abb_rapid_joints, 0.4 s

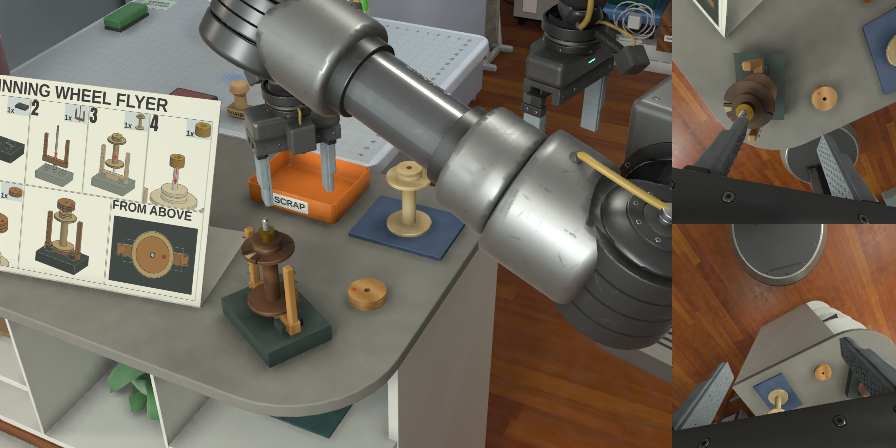R joints 115 5 -76 132 -84 29 -138, 314 -38 329, 0 0 -100, 0 100 0, 110. L joints 111 9 -120 79 -68 25 133, 598 127 223, 0 0 -100, -43 -90 0, 72. Torso joints 705. Camera -179 813 898, 59 -57 -58, -72 -70 -4
T_ROB_R: MoveAbsJ [115.1,4.7,-76.3,131.9,-83.6,28.7,-138.2], vmax, fine, tool0;
T_ROB_R: g_MoveTo 110.0;
T_ROB_L: MoveAbsJ [111.0,9.1,-119.7,78.8,-67.9,25.3,133.5], vmax, fine, tool0;
T_ROB_L: g_MoveTo 72.2;
Set_torso [704.8];

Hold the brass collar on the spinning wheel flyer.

T_ROB_R: MoveAbsJ [115.1,4.8,-76.3,131.9,-83.6,28.7,-138.2], vmax, fine, tool0;
T_ROB_L: MoveAbsJ [111.7,11.8,-123.6,76.2,-66.7,27.1,119.5], vmax, fine, tool0;
